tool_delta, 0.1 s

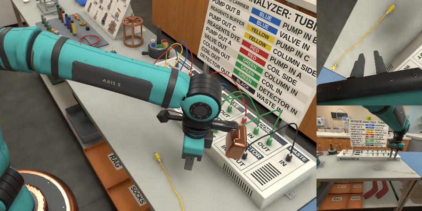R 84 645 526, -6 100 3, 15 -2 99, 24. Camera 769, 0 65 76, 100 0 0

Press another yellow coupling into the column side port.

R520513511499509519500
